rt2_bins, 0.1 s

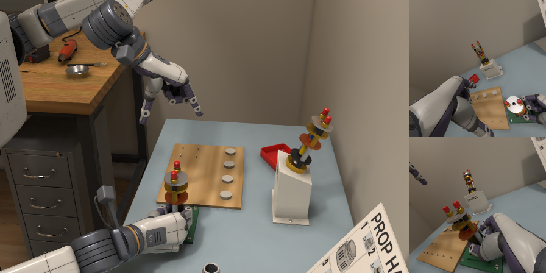R 537 -107 864, 5 93 -36, 99 -1 12, 7, tips 22 32 124, 17 64 125, 7 44 73, -10 40 64, -22 40 58. L 522 -37 1059, 3 1 -100, -93 -36 -3, 72, tips 15 12 123, 15 -106 124, 6 -44 74, -10 -40 66, -21 -39 60. Base. Camera 677 -841 1475, -9 86 -50, 99 11 1

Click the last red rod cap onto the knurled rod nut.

0 128 128 128 128 128 128 231 128 128 128 128 128 128 128 128 128 128 128 128 128 128 128 123 139 131 128 128 113 64 128 128 128 128 128 128 128 128 128 128 128 128 128 128 128 128 128 128
